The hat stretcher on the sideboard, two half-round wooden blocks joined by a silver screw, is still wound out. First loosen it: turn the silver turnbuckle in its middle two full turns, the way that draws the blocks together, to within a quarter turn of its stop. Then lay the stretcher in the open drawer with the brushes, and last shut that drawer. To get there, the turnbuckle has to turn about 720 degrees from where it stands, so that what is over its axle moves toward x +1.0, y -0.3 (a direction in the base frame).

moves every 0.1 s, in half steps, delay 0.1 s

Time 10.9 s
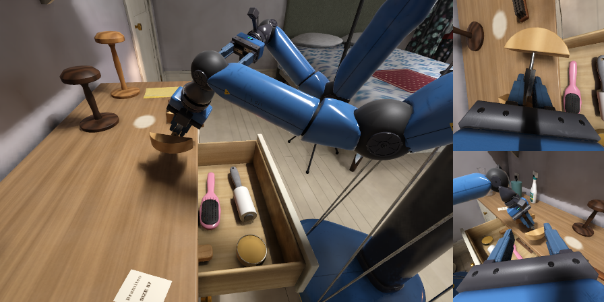C538 R500544411439526425421478557062e591569413 L466580375454580538582554484021e564546319

R505524412488508497500 L501486437516514528500
R504528402486508496500 L501488430517514529500
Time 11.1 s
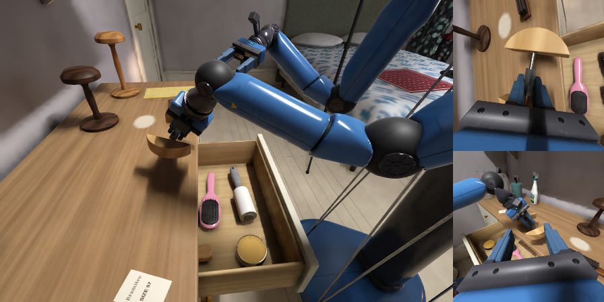C538 R501547401437523426422481560062e597571407 L466579368448573545575564483021e569552313

R504528402484506495500 L500486432517514529500
R503528403484506495500 L500486434516514531500
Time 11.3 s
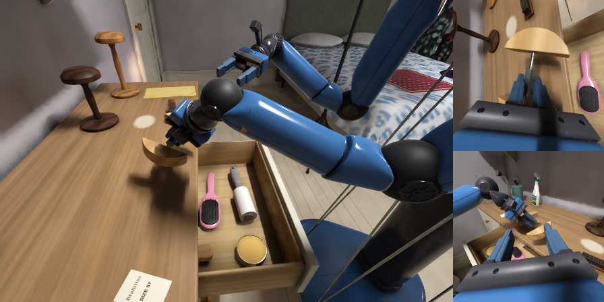C538 R501550390436520426423487563062e604572401 L466577360443564552567573484021e574557306

R505530404484508495500 L502486436516514531500
R505530404484506495500 L503486434516514531500
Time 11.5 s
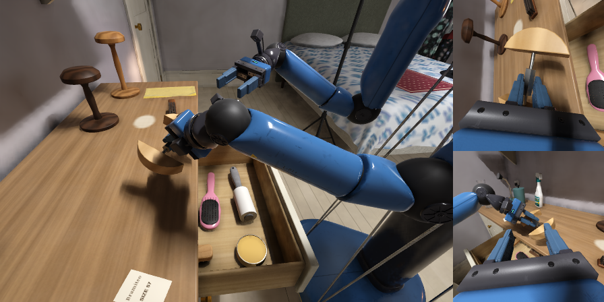C538 R501554380434517427425492566062e610572398 L466576353439553559557581485021e578560301

R504528402484506495500 L501486433517514529500
R504528402484506495500 L503486434517514529500
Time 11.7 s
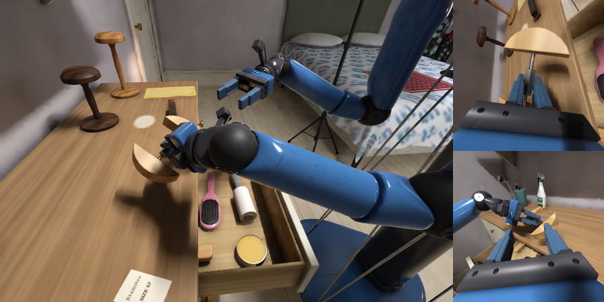C538 R502557369433514427426497568062e616572397 L466574346437542566546588488021e581562297

R503530403484506495500 L504486432516514531500
R502530405484506495500 L504486432516514531500
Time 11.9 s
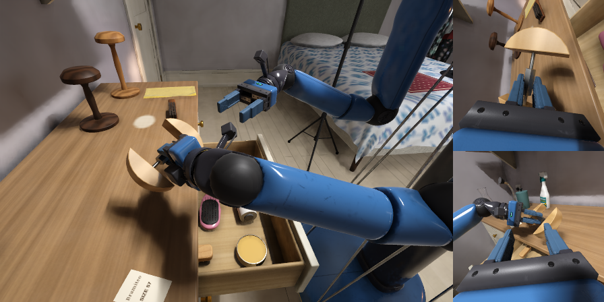C538 R502560358431511428428503569062e620572398 L467573338437530571535593491021e583564293

R498530403484506495500 L504484432517514529500
R489526402484504495500 L506484433517514529500
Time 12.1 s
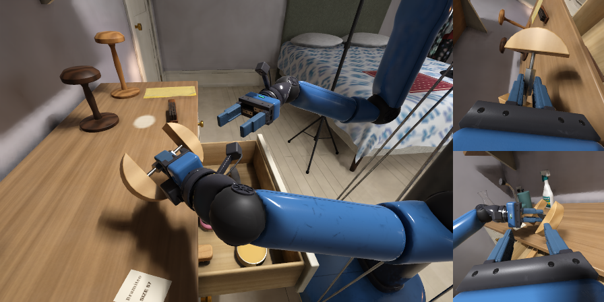C538 R502563347430509429430508571062e621572400 L467572331438519576524597496021e583564289

R480520406484504495500 L504484432518514532500
R465512420483504497500 L505484430518514532500
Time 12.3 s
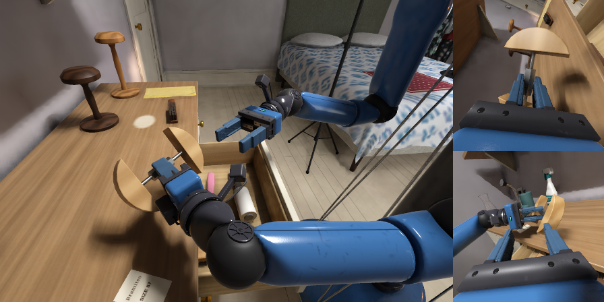C538 R500566337429506430431514571062e618572400 L468570323441506580512599501021e582563286

R453504439483504497500 L506484433517514529500
R461498460486504496500 L506484440517514529500
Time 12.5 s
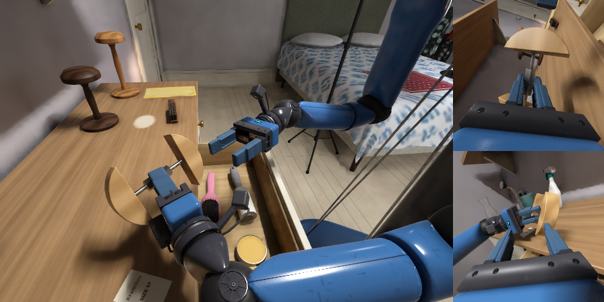C538 R495566330428502431432519571062e612572399 L468569315445494583501600508021e578561282

R473498474490502496500 L506484448517514529500
R471498475 L506486464513510524500
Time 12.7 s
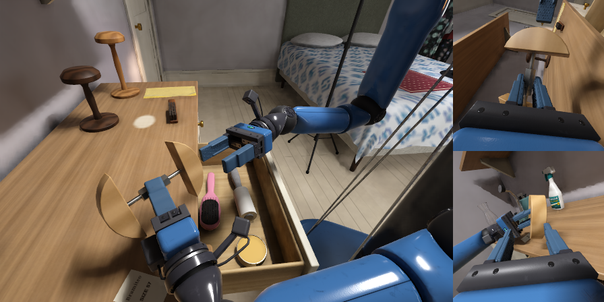C538 R492566326427500431433523571062e608572397 L469567309451482585490598515021e573557278

R463498468 L505490480508508517500
R459500463 L502496492504504509500
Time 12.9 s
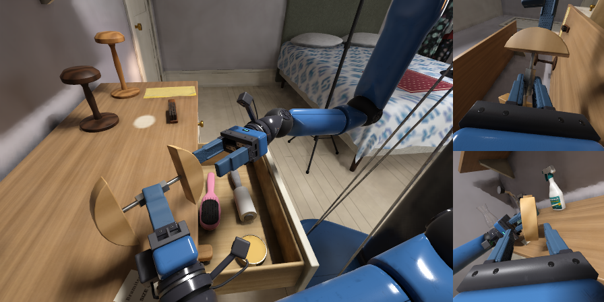C538 R488566323427500431433523571062e603572395 L470566307455476586484597518021e569554276

R460500462
R464498466
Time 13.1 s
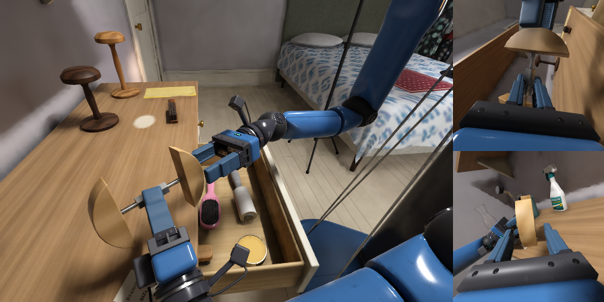C538 R483566318427500431433523571062e598571392 L469566306455475586482597519021e568553276

R470498472
R479500480
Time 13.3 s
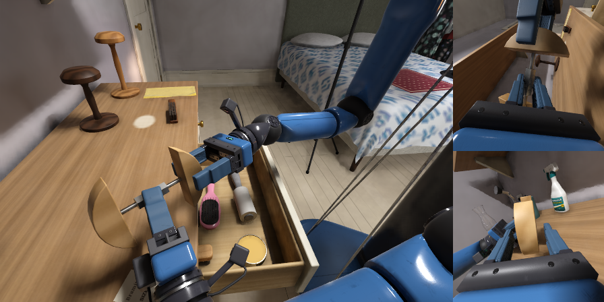C538 R479566315427500431433523571062e594570390 L469566306455475586482597519021e568553276

R488500488
hold
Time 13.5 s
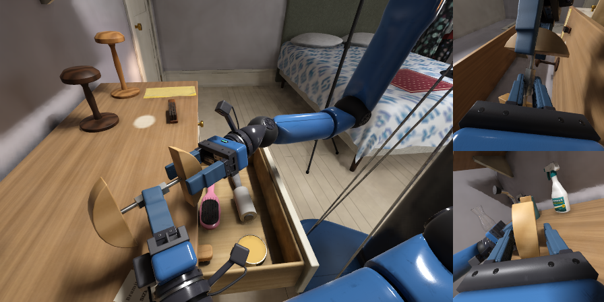C538 R478566314427500431433523571062e592570389 L469566306455475586482597519021e568553276

hold
hold
R500498500500500500462
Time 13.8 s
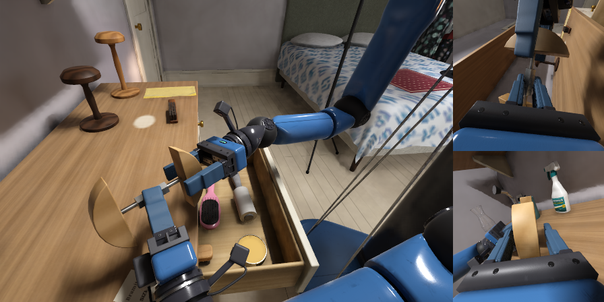C538 R478566314427500431433523571062e592570389 L470566306456475586482597519021e568553276

hold
hold
R502500501
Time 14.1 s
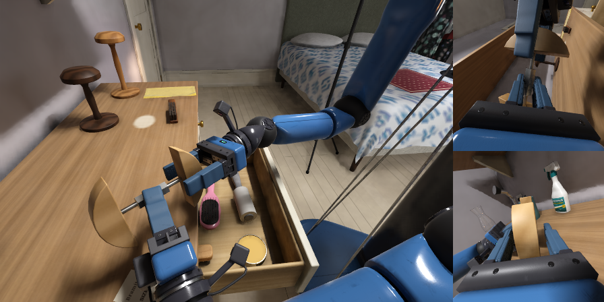C538 R478566314427500431433523571049e592570389 L469566306455475586482597519021e568553276

hold
hold
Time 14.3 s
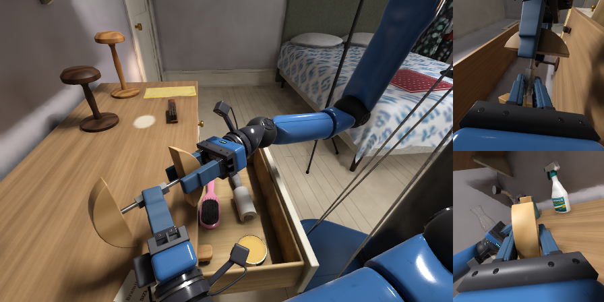C538 R478566314427500431433523571038e592570389 L469566306455475586482597518021e568553276

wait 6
L503498499
hold
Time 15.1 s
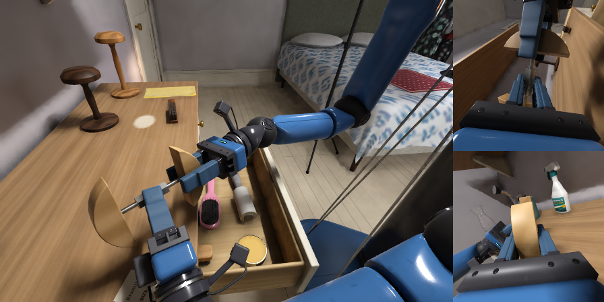C538 R478566314427500431433523571038e592570389 L469566306455475586482597518021e568553276

hold
hold
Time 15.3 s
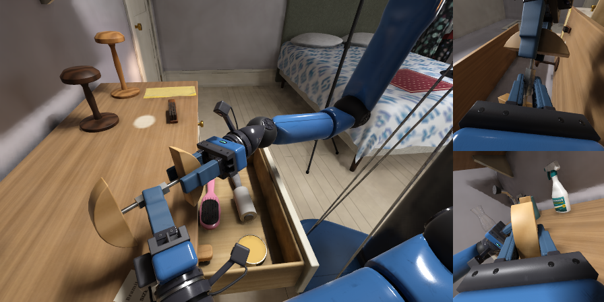C538 R478566314427500431433523571038e592570389 L470566306455475586482597518021e568553276

R500498500517502515500 L503498499496500495500
R500498500536502534500 L503498499488500488500
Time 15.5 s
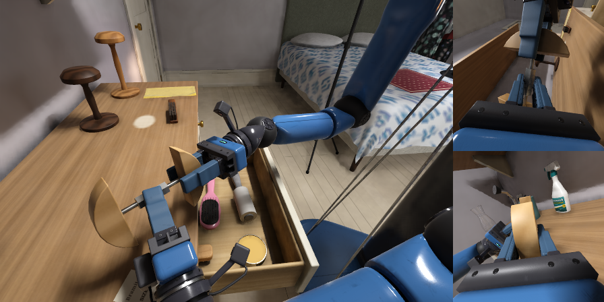C538 R478566314427501431432516572038e592570389 L470566306455477586484597517021e569554276

R500498500553500551500 L503498499481500481500
R499500502570500566500 L503498499476500478500
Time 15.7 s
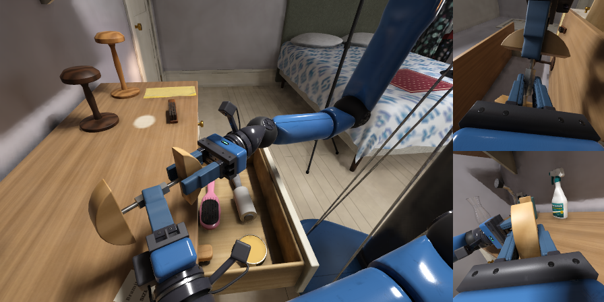C538 R478566313427500431432489572038e592570389 L470566306454487588491599510021e572556276

R499498502577502570500 L502498501475500475500
R497500501578502571500 L502498501475502475500
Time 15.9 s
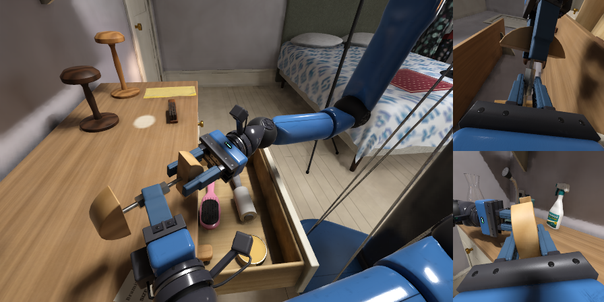C538 R478566314427500431440451564038e592570389 L470566306453500588500600500021e574557277

R498500499578502571500 L501498498473500474500
R498500499578500571500 L503498499473500474500
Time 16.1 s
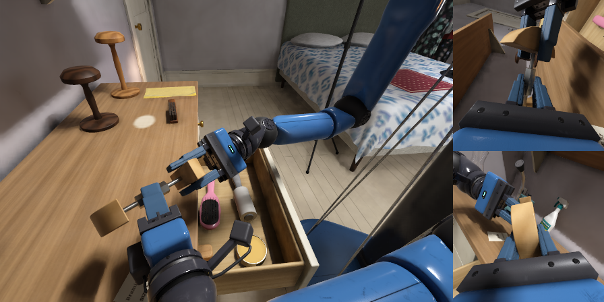C538 R478566313427500432458421545038e592570389 L470566306454514588510599489021e574557277

R497500501578500571500 L503498499475500475500
R499500502577502573500 L502498501474500477500
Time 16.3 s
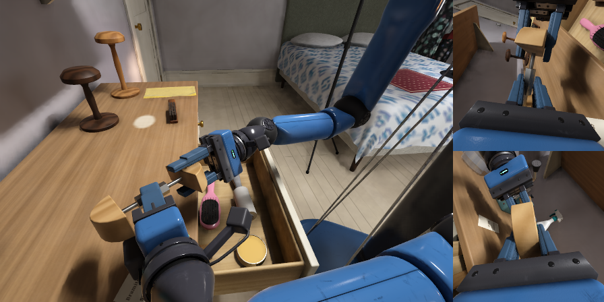C538 R478566313428500431483403518038e592570389 L470566306456527585520596480021e573556277

R497500501577502573500 L502498501472502476500
R497500501578502571500 L502498501473500474500
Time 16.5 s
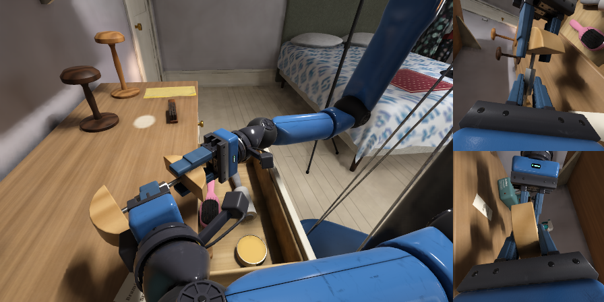C538 R478566313427499431511401489038e592570389 L470566306459540582528591469021e570555278

R497500501578502571500 L502498501473500474500
R497500501578502571500 L502498501473500474500
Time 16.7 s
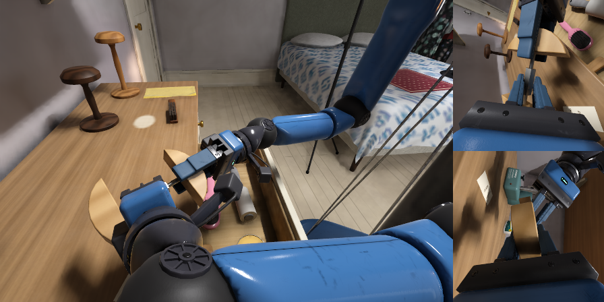C538 R478566313427499431537415462038e592570389 L470566306464553577537584460021e567553278

R498500499578500571500 L503498499475500475500
R500500500578500571500 L502498501475500475500
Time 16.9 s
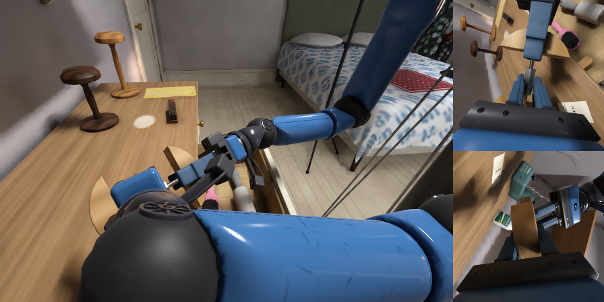C538 R478566313427499431557443441038e592570389 L470566306469563571545576452021e564550279

R500500500578502571500 L502498501473500474500
R498498499578500571500 L502498501473500474500
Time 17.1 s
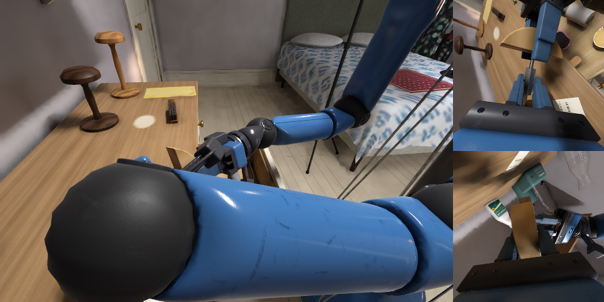C538 R478566313427500431567480429038e592570389 L470566306476573564552565445021e559547281

R498500499578500571500 L502498501473500474500
R500500500577500573500 L502498501473500474500
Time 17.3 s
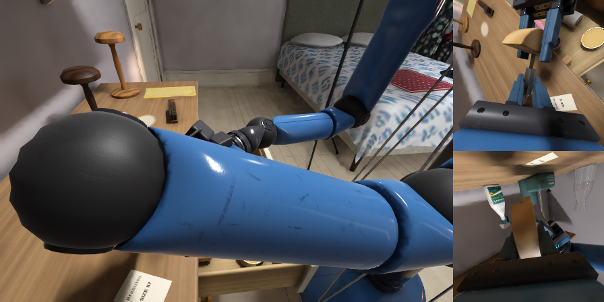C538 R477566313427500431565531431038e592570389 L470566306486583554559551437021e555542283

R500500500577500573500 L502498501473500474500
R500498500575500569500 L502496501475500475500
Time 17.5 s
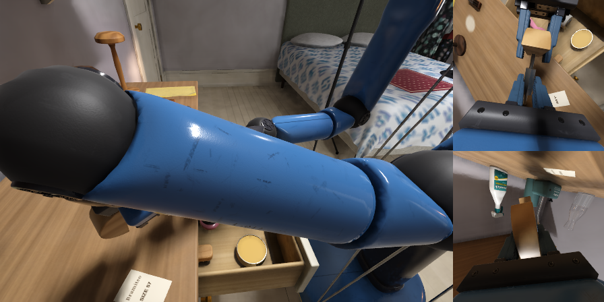C538 R477566313427500431556558441038e592570389 L470567306492588547563541434021e551538285

R500498500562500556500 L502496501481500481500
R501500498543500540500 L502498501485500486515
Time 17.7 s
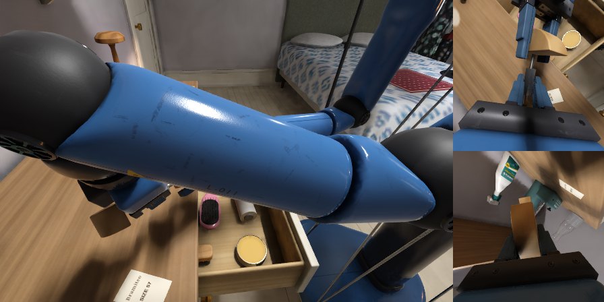C538 R477566313427500431540581458038e592570389 L470566306499592540565530431021e548533287

R499500497522500521500 L502498501493500493513
R499498497507500507500
